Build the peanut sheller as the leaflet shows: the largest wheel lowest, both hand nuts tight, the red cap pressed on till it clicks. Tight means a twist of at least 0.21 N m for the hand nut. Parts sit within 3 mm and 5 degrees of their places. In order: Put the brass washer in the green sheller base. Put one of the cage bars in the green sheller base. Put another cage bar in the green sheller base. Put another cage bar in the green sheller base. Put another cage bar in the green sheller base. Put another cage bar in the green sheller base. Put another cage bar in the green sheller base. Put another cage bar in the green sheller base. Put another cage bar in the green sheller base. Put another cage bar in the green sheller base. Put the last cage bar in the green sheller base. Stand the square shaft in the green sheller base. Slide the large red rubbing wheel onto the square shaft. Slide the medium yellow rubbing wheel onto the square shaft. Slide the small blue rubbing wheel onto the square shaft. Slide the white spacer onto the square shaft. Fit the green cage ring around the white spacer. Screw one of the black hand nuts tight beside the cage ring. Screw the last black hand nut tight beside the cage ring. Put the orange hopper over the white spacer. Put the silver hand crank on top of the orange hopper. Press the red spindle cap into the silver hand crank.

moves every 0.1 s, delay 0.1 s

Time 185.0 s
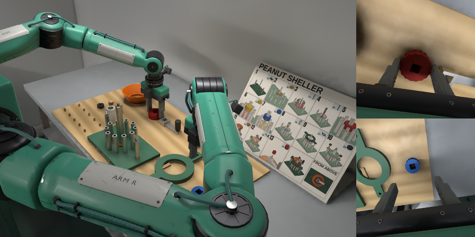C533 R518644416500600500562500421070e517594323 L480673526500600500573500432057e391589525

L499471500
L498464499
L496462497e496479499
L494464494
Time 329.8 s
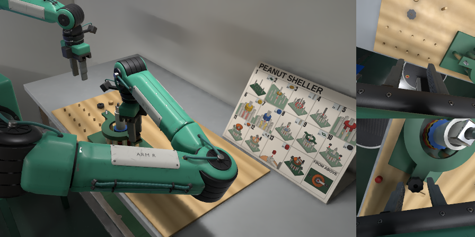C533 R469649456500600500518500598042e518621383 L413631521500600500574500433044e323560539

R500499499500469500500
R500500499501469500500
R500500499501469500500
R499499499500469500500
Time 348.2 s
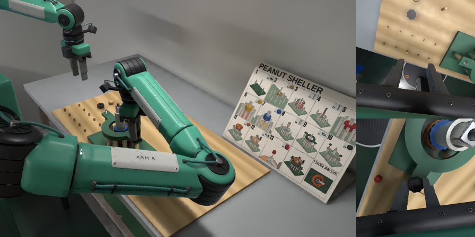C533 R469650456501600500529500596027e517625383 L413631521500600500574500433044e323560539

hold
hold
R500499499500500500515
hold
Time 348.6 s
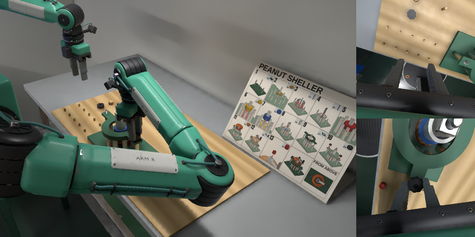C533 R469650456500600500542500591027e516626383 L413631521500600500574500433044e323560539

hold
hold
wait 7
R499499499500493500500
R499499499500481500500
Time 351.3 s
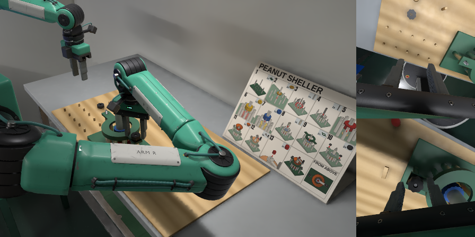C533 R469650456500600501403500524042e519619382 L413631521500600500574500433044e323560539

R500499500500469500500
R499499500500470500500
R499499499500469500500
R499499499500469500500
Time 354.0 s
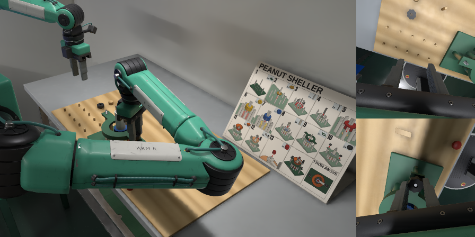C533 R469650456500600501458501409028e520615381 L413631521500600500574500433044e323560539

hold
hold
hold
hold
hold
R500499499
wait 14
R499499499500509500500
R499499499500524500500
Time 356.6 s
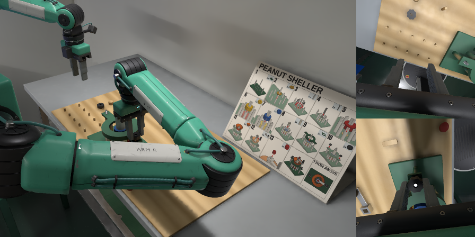C533 R469650456500600501417501444027e520616381 L413631521500600500574500433044e323560539

R499499499500540500500
R499499499500540500500
R499499499500540500500
R500499499500540500500
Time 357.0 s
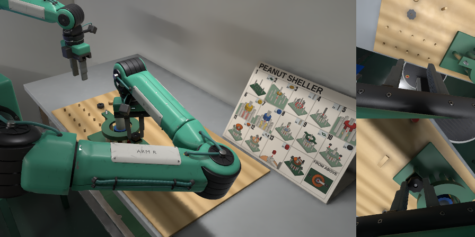C533 R469650456501600501400501500027e519618382 L413631521500600500574500433044e323560539

R500499499500540500500
R500499499501540500500
R500499499501540500500
R500499499500540500500
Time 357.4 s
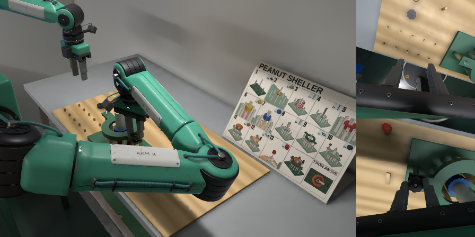C533 R469650456501600501417501556027e518620382 L413631521500600500574500433044e323560539

R500499499500540500500
R499499499500540500500
R499499499500540500500
R499499499500540500500
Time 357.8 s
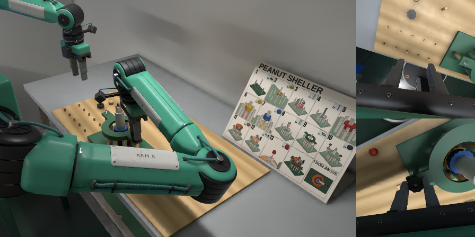C533 R469650456501600500463501593027e517623383 L413631521500600500574500433044e323560539

R499499499501540500500
R499499499501540500500
R500499499500540500500
R500499499500531500500
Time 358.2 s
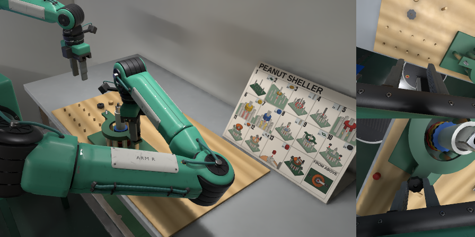C533 R469650456501600499522500598027e516625383 L413631521500600500574500433044e323560539

R500499499500515500500
hold
hold
R500499499500500500515
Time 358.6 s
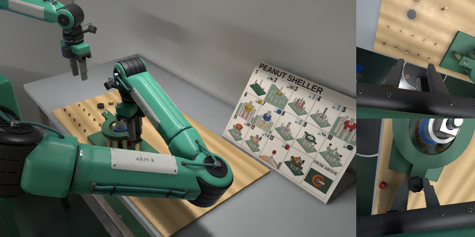C533 R469650456501600499542500591027e516627384 L413631521500600500574500433044e323560539

hold
hold
hold
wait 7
R499499499500493500500
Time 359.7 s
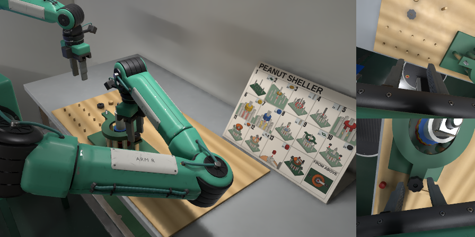C533 R469650456501600499542500591042e516627384 L413631521500600500574500433044e323560539

R499499499500481500500
R500500499500472500500
R500499499500469500500
R500499499500469500500
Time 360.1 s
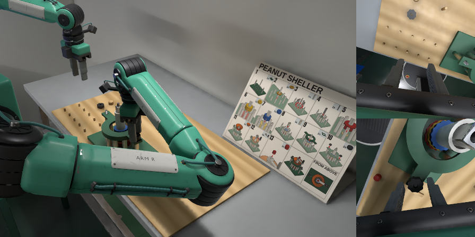C533 R469650456501600499513501599042e516626383 L413631521500600500574500433044e323560539

R499499499501469500500
R499499499501469500500
R500499499500469500500
R500499499500469500500
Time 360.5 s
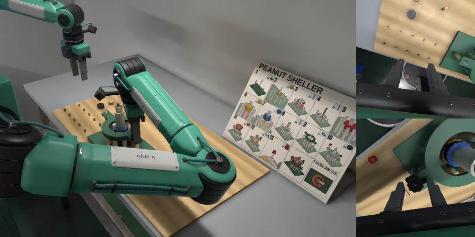C533 R469650456501600500467500594042e517623383 L413631521500600500574500433044e323560539

R500500499500469500500
R499499499500469500500
R499499499500469500500
R500499499500469500500
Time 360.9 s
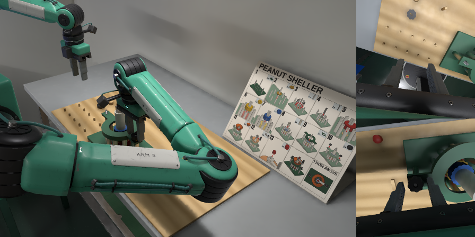C533 R469650456501600500428500569042e518622382 L413631521500600500574500433044e323560539

R500499499500469500500
R499499499501469500500
R499499499501469500500
R500499499500469499500
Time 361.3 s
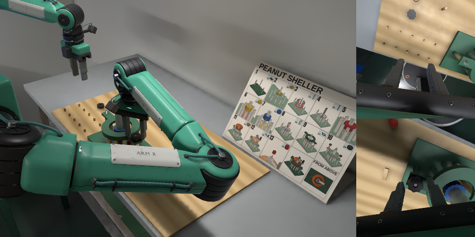C533 R469650456501600501404500529042e518620382 L413631521500600500574500433044e323560539

R500499499500469499500
R500500499500470500500
R500500499500470500500
R500499500500469500500
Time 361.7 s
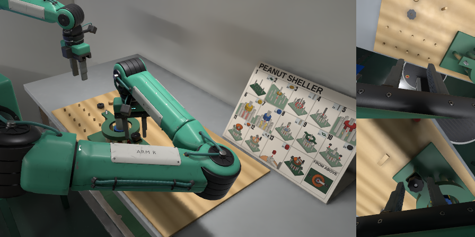C533 R469650456501600501401501489042e519618381 L413631521500600500574500433044e323560539

R499499500500469500500
R499499499500469500500
R499499498500469500500
R499499498500469500500
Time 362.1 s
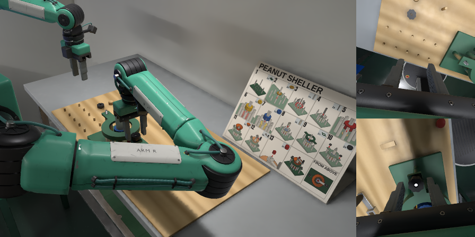C533 R469650456500600501416501446042e519617381 L413631521500600500574500433044e323560539

R499499499500469500500
R499499499500469500500
R499499500500476500500
R499499500500488500500
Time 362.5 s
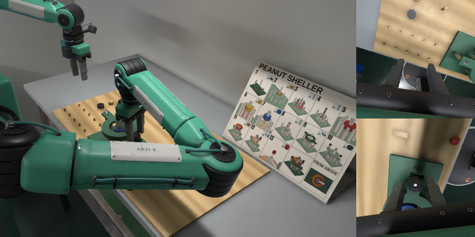C533 R469650456500600501453501412042e520616381 L413631521500600500574500433044e323560539

hold
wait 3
R500500499
hold
hold
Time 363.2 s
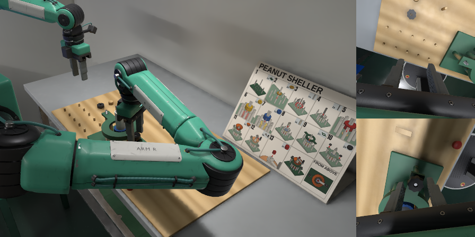C533 R469650456500600501458501409042e520615381 L413631521500600500574500433044e323560539

hold
R500499499500500500496
hold
R499499499500500500496
R499499499
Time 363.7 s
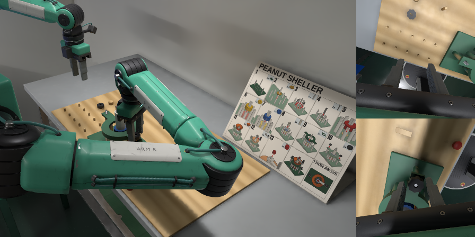C533 R469650456499600501458501409038e520615381 L413631521500600500574500433044e323560539

R499499499500500500496
hold
R500499499500500500496
hold
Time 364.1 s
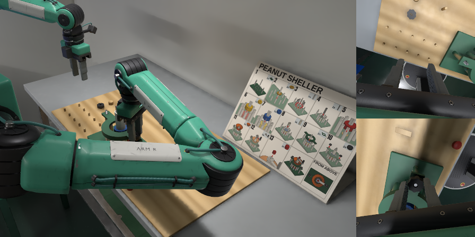C533 R469650456499600501458501409030e520615381 L413631521500600500574500433044e323560539

R500499499501500500496
hold
hold
hold
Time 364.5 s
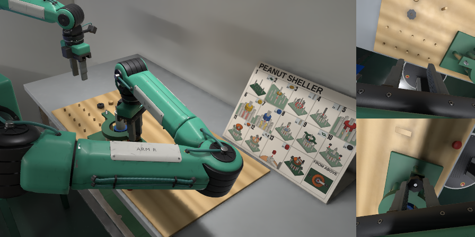C533 R469650456499600501458501409027e520615380 L413631521500600500574500433044e323560539

hold
hold
hold
hold
R500499499500500500500
hold
hold
hold
hold
R499499499
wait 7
R499499499500509500500
R499499499500525500500
R499499499500536500500
R500499499500540500500
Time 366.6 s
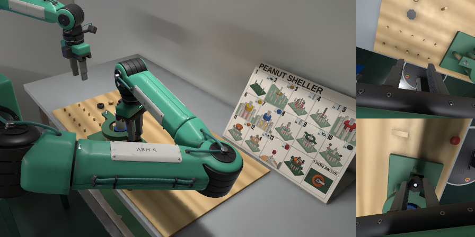C533 R469650456499600501444501417027e520616381 L413631521500600500574500433044e323560539

R500499499500540500500
R500499499500540500500
R499499499500540500500
R499499499500540500500
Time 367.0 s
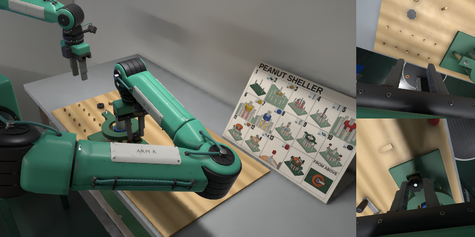C533 R469650456500600501407501463027e519618381 L413631521500600500574500433044e323560539

R499499499500540500500
R500499499500540500500
R500499499500540501500
R500499499500540501500
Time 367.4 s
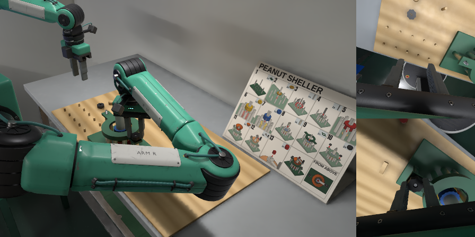C533 R469650456501600501402501522027e518620382 L413631521500600500574500433044e323560539

R500499499501541500500
R500499499501541500500
R500499499500541500500
R500499499500490500500
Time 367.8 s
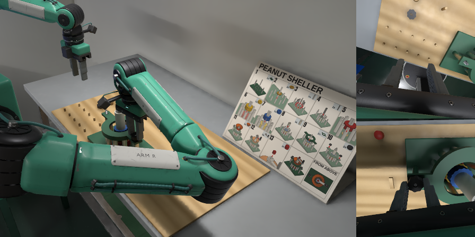C533 R469650456501600501431500573029e518622382 L413631521500600500574500433044e323560539

R499499499500473500496
R499499499
hold
R499499499500500500496
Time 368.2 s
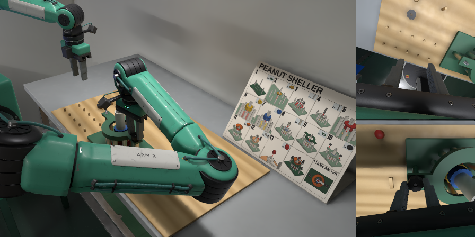C533 R469650456501600501425500566028e518622382 L413631521500600500574500433044e323560539

R499499499500500500515
hold
hold
hold
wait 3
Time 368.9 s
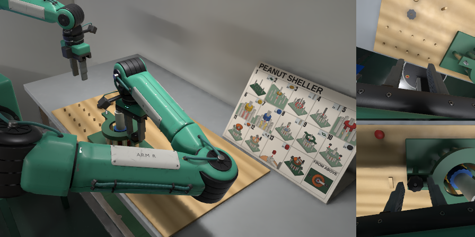C533 R469650456501600501425500566043e518622382 L413631521500600500574500433044e323560539

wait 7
R500499499500496500500
R500499499500485500500
R500499499500474500500
R499500499500469500500
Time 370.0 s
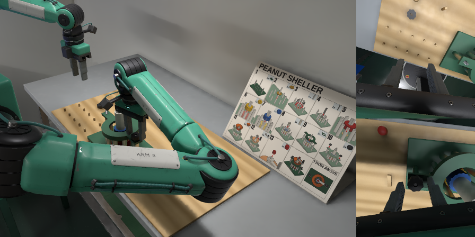C533 R469650456501600501416500554043e518621382 L413631521500600500574500433044e323560539

R499500499500469500500
R499499499501469500500
R500498498501469500500
R500499498500469500500
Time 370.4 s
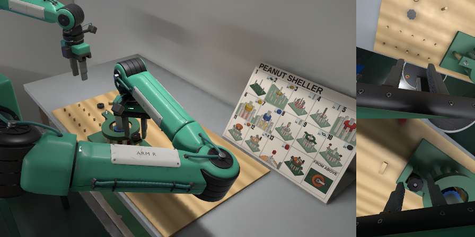C533 R469650456500600502401500510043e519620381 L413631521500600500574500433044e323560539

R500499499500469500500
R499499500500473500500
R499500499500485500500
R499500499500495500500
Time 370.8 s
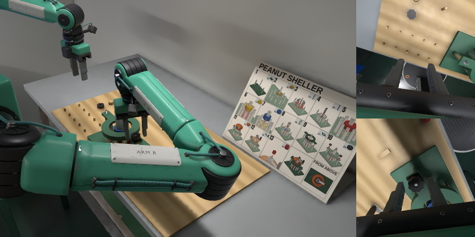C533 R469650456500600501405500469043e519618381 L413631521500600500574500433044e323560539

hold
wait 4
R499499499500500500496
hold
R500499499500500500496
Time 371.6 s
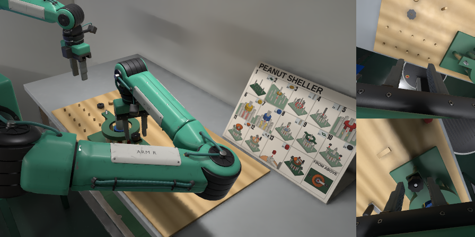C533 R469650456500600501405500468043e519618381 L413631521500600500574500433044e323560539

R500499499
R500499499500500500496
hold
R499499499500500500496
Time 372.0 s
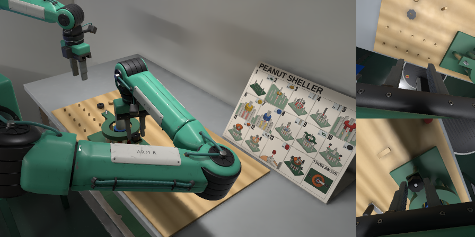C533 R469650456499600501405500468031e519618381 L413631521500600500574500433044e323560539

hold
R500499499501500500496
hold
hold
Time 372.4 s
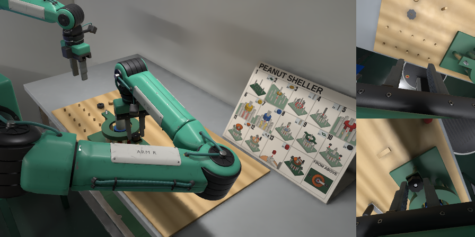C533 R469650456499600501405500468029e519618381 L413631521500600500574500433044e323560539

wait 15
R499499499500502499500
R499499499500506499500
R499499499500509500500
R499499499500511500500
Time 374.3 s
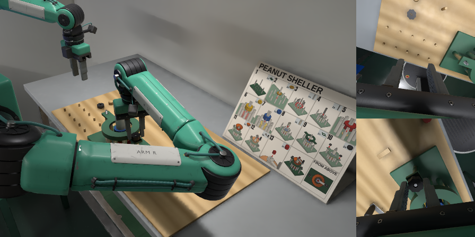C533 R469650456500600502404501472029e519618381 L413631521500600500574500433044e323560539

R500499499500511500500
R500499499500511500500
R500499499500511500496
R499500499500511500500
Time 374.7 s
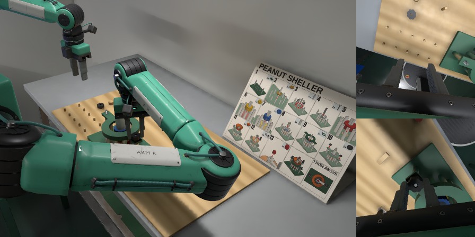C533 R469650456500600501401500487028e519619381 L413631521500600500574500433044e323560539

R499500500500511500500
R500500499500511500500
R500499499500508500500
R500499499500506500500
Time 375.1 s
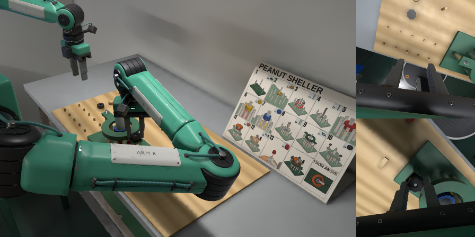C533 R469650456500600501400500500028e519619381 L413631521500600500574500433044e323560539

R499499499500505500500
R499499499501505500500
R499499499501504500506
R499499499500504500500
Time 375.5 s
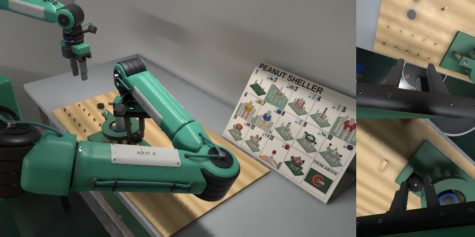C533 R469650456500600501400500509029e519620381 L413631521500600500574500433044e323560539

R499499499500504500500
R499499499500505500500
R499499499500499500500
hold
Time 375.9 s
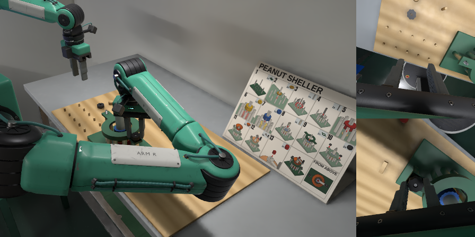C533 R469650456501600502401500514029e519620381 L413631521500600500574500433044e323560539

hold
hold
hold
R499499499500500500514
hold
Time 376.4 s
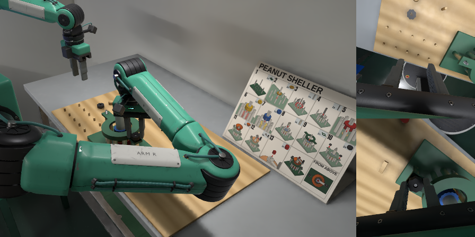C533 R469650456501600501401500512029e519620381 L413631521500600500574500433044e323560539

hold
hold
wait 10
R500499499500498500500
R500499499500490500500
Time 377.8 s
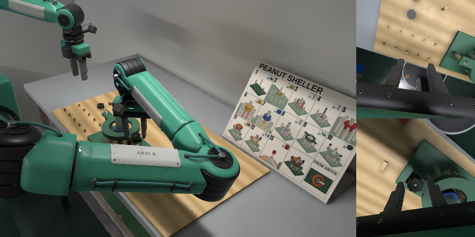C533 R469650456500600501401500512043e519620381 L413631521500600500574500433044e323560539

R500499499500483500500
R500500499500480500500
R499500500500480500500
R499499500500480500500
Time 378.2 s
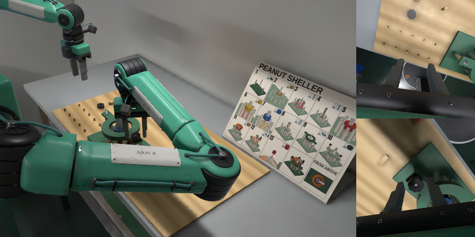C533 R469650456500600501401500487043e519619381 L413631521500600500574500433044e323560539

R499499499500482500500
R499499499500490500500
R499499499501497500500
hold
